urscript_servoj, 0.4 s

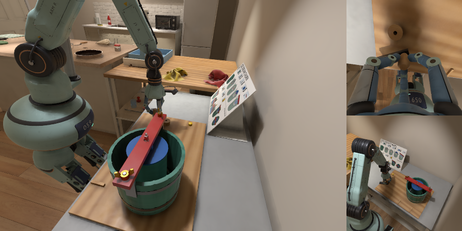R joints -8 25 122 -3 26 130, 389 55 876, 0 -1 -100, -50 -87 0, 19, tips 0 -18 146, 15 9 145, -16 8 145. Torso joints 280. Base. Camera 496 -586 1295, -3 83 -56, 100 6 4
servoj([-0.1364, 0.4300, 2.1307, -0.0544, 0.4482, 2.2771])
rq_move(220)
set_thumb([0.000, -0.018, 0.146])
set_index([0.015, 0.009, 0.145])
set_middle([-0.016, 0.008, 0.145])
set_torso([0.280])
set_base([0.000, 0.000, 0.0000])

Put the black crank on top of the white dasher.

servoj([-0.0894, 0.2271, 2.0985, -0.0180, 0.6826, 2.2845])
rq_move(247)
set_thumb([0.000, -0.003, 0.138])
set_index([-0.003, -0.002, 0.134])
set_middle([0.003, -0.002, 0.134])
set_base([0.000, 0.000, 0.0002])
